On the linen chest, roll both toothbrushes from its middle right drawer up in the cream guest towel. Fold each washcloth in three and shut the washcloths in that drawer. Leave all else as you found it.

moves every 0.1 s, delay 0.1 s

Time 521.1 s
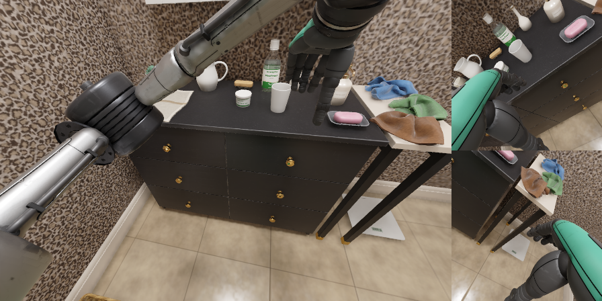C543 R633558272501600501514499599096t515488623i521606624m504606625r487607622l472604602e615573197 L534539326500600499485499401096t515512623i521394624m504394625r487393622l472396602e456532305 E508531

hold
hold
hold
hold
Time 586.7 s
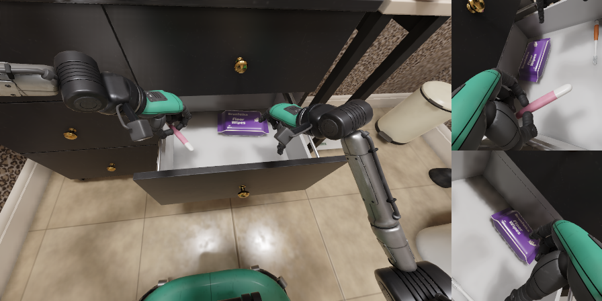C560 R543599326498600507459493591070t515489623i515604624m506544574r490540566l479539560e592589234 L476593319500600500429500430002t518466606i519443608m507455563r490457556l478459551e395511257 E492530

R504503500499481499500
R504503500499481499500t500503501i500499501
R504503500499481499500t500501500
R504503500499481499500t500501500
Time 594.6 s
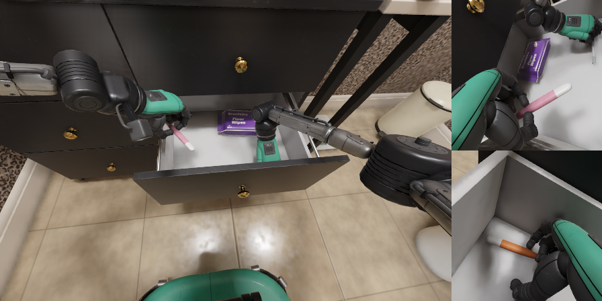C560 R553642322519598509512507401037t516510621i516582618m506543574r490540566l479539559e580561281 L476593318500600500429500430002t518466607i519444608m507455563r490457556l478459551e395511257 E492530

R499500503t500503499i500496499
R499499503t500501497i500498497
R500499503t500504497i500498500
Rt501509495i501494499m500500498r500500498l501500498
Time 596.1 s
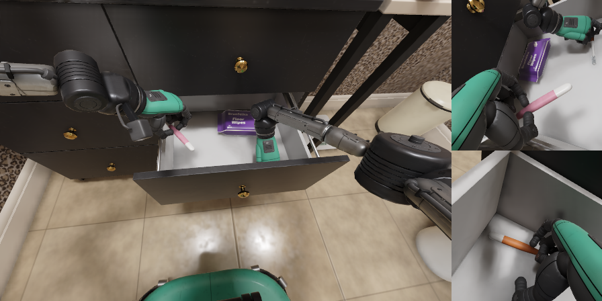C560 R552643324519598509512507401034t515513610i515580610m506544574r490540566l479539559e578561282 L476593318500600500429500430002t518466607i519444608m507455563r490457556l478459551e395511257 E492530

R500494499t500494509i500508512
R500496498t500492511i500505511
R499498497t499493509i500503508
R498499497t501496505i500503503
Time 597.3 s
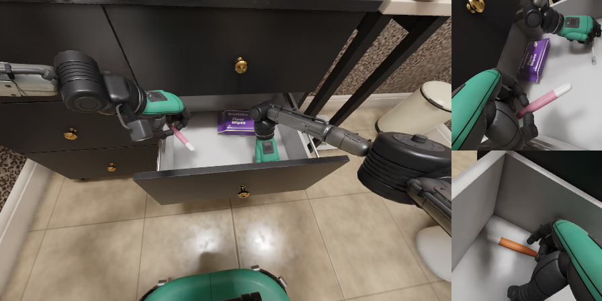C560 R552643323519598509512506401051t515502624i515592625m506544574r490540566l479539559e579560282 L476593319500600500429500430002t518466607i519444608m507455563r490457556l478459551e395511257 E492530

R500499502501500500500
R499499503
R499499504502499501500
R499499505
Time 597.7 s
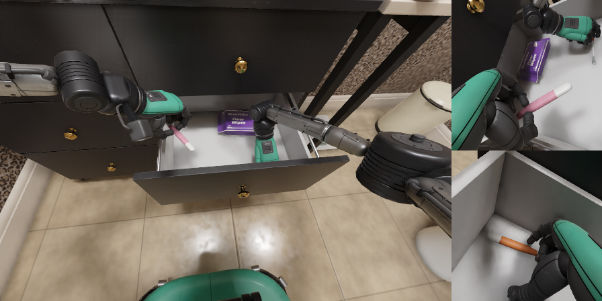C560 R551643323520598509512507401051t515502624i515592625m506544574r490540566l479539559e578560282 L476593319500600500429500430002t518466607i519444608m507455563r490457556l478459551e395511257 E492530

R499499505502499500500
R499499505502499500500
R499499505
R499499505502499500500i500499500
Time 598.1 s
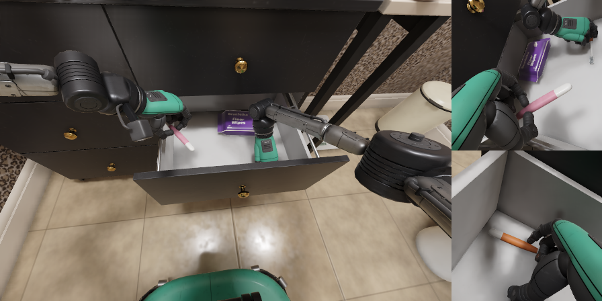C560 R551642326519597512514510401051t515502624i515592625m506544574r490540566l479539559e578560283 L476593319500600500429500430002t518466607i519444608m507455563r490457556l478459551e395511257 E492530

R499499505
R499499505502499500500
R499499505
R500499504
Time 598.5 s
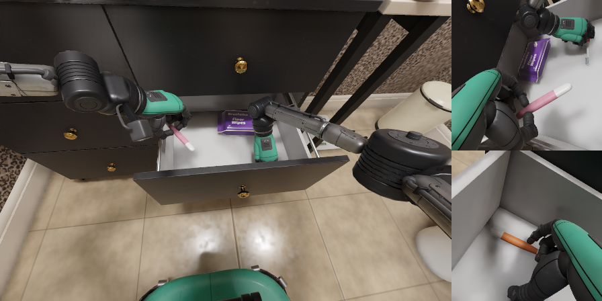C560 R550642328519597514515512402051t515502624i515592625m506544574r490540566l479539559e577559283 L476593319500600500429500430002t518466607i519444608m507455563r490457556l478459551e395511257 E492530

R500499503501500501500
hold
R500499500501499500500
R500500500
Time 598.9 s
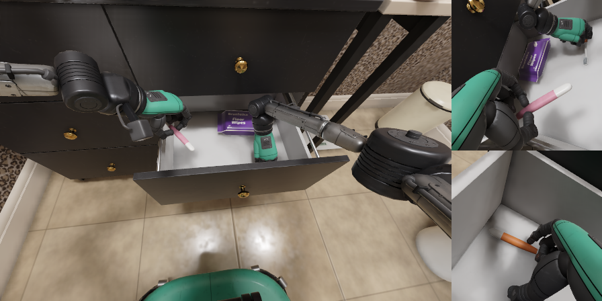C560 R550642329518597516515513402050t515502624i515592625m506544574r490540566l479539559e576559283 L476593319500600500429500430002t518466607i519444608m507455563r490457556l478459551e395511257 E492530

hold
hold
hold
hold
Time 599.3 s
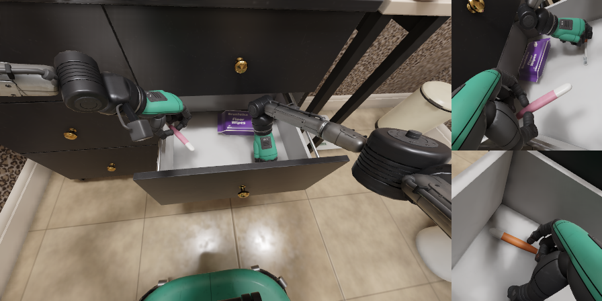C560 R550642329518597516516513402051t515502624i515592625m506544574r490540566l479539559e576559283 L476593319500600500429500430002t518466607i519444608m507455563r490457556l478459551e395511257 E492530

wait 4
R501498497t500502500i500498500
R501496495t500506500i500495500
R501496495499500500500t500511500i500489501m500500497r500501498l500500498
R500498497t501516499i501485500r500500497l501500497
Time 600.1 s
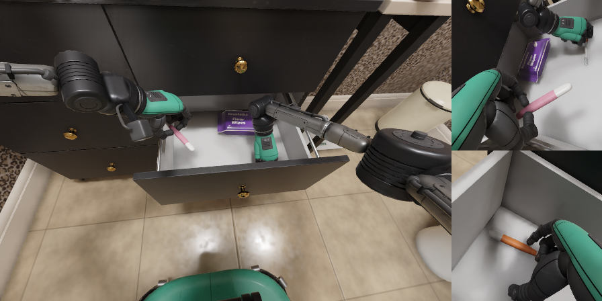C560 R551641328518597516516514402045t515506624i515588625m506544574r490540566l479539559e578559283 L476593319500600500429500430002t518466607i519444608m507455563r490457556l478459551e395511257 E492530

R501499497498499500500t500499496i500499492m500500501r500500501l500500501
R502499495497498499500t500496493
R503498494496498499500t499494493i499512501l500500502
R502498494495498499500t500501491
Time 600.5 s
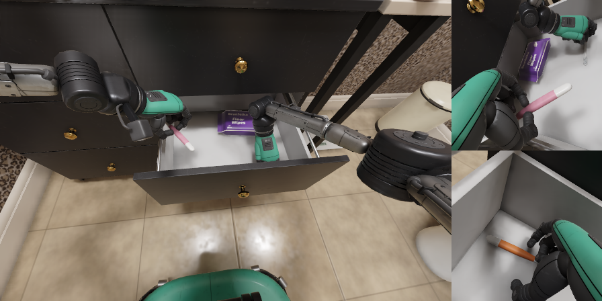C560 R551641326519597513518510402039t515510619i515584619m506544574r490540566l478539560e578559283 L476593319500600500429500430002t518466607i519444608m507455563r490457556l478459551e395511257 E492530

R502499495495498499500t500504491
R501500495495497499500t501507491
R501500495496498499500
R501501495t501506497
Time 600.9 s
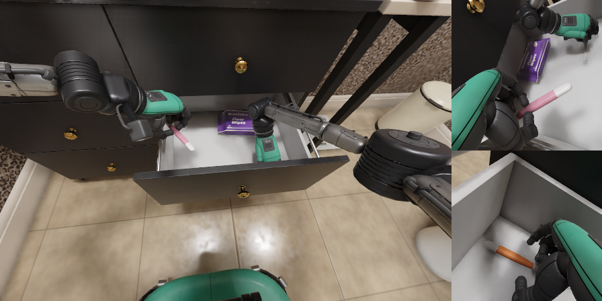C560 R552641324519598507521503402036t516516608i515590625m506544574r490540566l479539560e577559283 L476593319500600500429500430002t518466607i519444608m507455563r490457556l478459551e395511257 E492530

R501503495499500500500t500503499
R501505495t500505500
R500506497
R500506498
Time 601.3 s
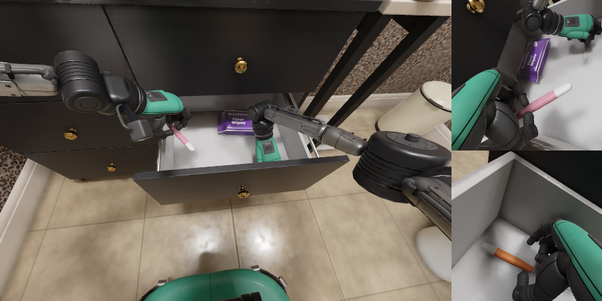C560 R552642322520598506521501402031t516521607i515590625m506544574r490540566l479539560e577560283 L476593319500600500429500430002t518466607i519444608m507455563r490457556l478459551e395511257 E492530

R500506499
R501506500
R501508500t500497499i500497500
R500510500t500502498i501488500m500500498r500500498l500500498
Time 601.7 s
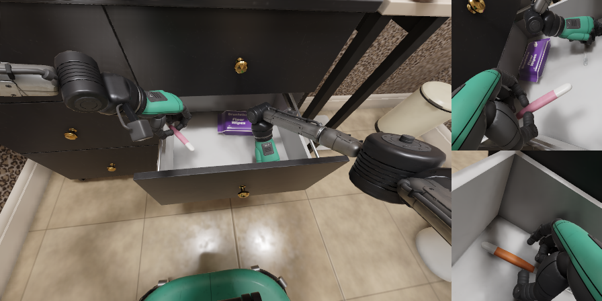C560 R552644322520598505521501402030t516522607i515591625m506544574r490540566l479539560e576561283 L476593319500600500429500430002t518466607i519444608m507455563r490457556l478459551e395511257 E492530

R500512500t501508497i502477499m500500497r500500497l501500497
R501513500t501515496i502467496m500500497r500500497
R501514501t501512497m500500497r500500497l501501497
R501515503i502469495m500500497r500500497
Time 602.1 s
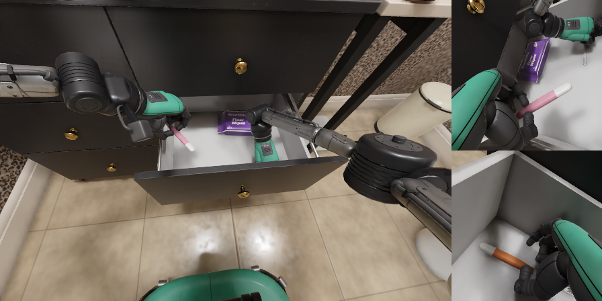C560 R552645321520598502521497402018t517532603i515586624m506544571r490540563l479539557e574562283 L476593319500600500429500430002t518466607i519444608m507455563r490457556l478459551e395511258 E492530

Rt501503499i503472491m500500497r500500497l500500498
R501514504505499501500t500502500i502476491m500500497r500500497l500500498
R501513503t500502500i501485492m500500497l500500498
Rt500491505i499510497m500500506r500500502l500500502
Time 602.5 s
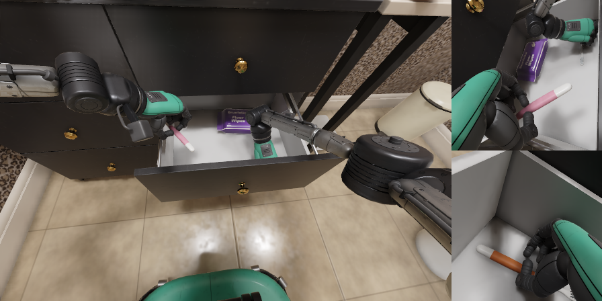C560 R552647321520598503522498402000t518537602i518557613m506544567r490540560l479540554e573562282 L476593318500600500429500430002t518466607i519444608m507455563r490457556l478459551e395511257 E492530

Rt499486505i498516495
R500501500t499482506i498515494
R500497499t498484505i499507494r500500502l500500502
R500494498t498487504m500500501r500500502
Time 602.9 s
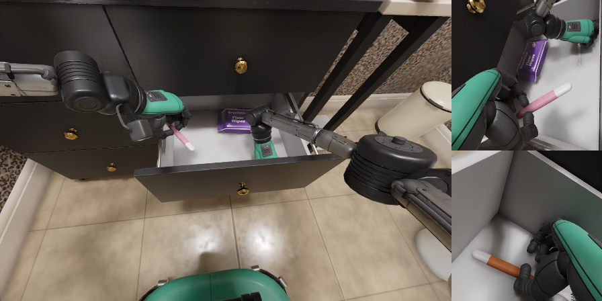C560 R552646322520598506522502402013t518527604i517567607m506544574r490540562l479540556e574562282 L476593319500600500429500430002t518466607i519444608m507455563r490457556l478459551e395511257 E492530

R501490499t499492502i499505499r500500502l500500502
R500488501t500500501r500500502l500500502
R499490502t500506500i499503501r500500502
R499494502t500507499
